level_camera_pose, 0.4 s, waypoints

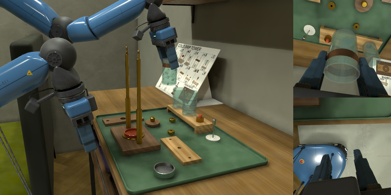R -148 284 561, 19 98 10, 48 0 -88, 40. L 81 133 851, 29 95 11, -37 0 93, 52. Base. Camera 378, 0 29 96, 100 0 0
R463571390519598510548500412040 L520533463529595511463500593052 B500500500

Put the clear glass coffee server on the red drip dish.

L508549443533594512466500594042
